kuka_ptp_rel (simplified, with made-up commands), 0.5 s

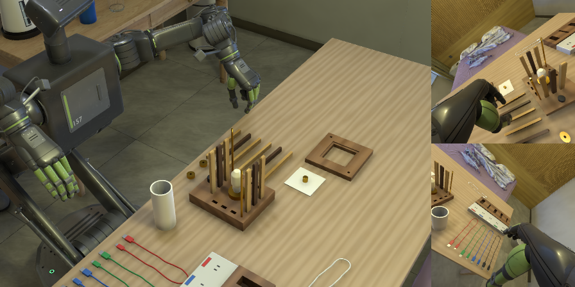R joints 7 115 30 117 -72 78 -142, 368 -326 307, 0 0 -100, 100 0 0, 96, tips 15 -12 123, 21 106 124, 4 106 125, -13 107 122, -28 104 102. L joints 101 61 -74 114 78 -86 53, 477 240 210, 0 -8 -100, -100 1 0, 12, tips 15 -28 124, 15 -66 125, 7 -43 74, -10 -41 66, -21 -39 59. Torso joints 259. Base. Camera 1195 -809 1128, -47 61 -64, 80 59 -3

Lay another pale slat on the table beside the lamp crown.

R: PTP_REL {A1 0.01, A2 -0.06, A3 -0.04, A4 0.10, A5 -0.07, A6 -0.03, A7 0.06}
L: PTP_REL {A1 8.52, A2 -24.05, A3 -6.76, A4 -11.64, A5 -7.03, A6 -14.51, A7 0.87}
L: GRIP(11.7)
